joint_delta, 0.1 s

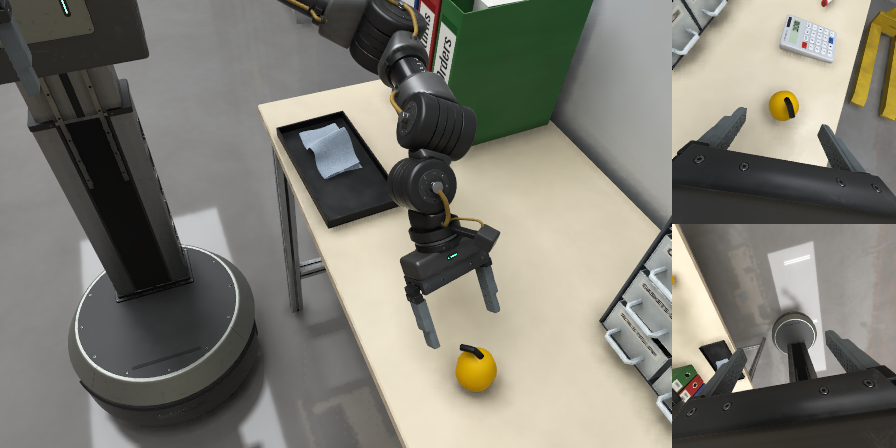R joints 150 -12 -136 77 -38 69 -172, 505 14 481, 0 0 -100, 0 -100 0, 110. L joints 55 52 -52 74 -52 -34 -83, 687 504 101, 60 13 -79, 20 -98 -1, 100. Torso joints 814. Camera 1011 196 769, -62 22 -75, 34 94 0

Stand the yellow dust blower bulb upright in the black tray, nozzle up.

R499499499498500501499500 L499457478391574547421500
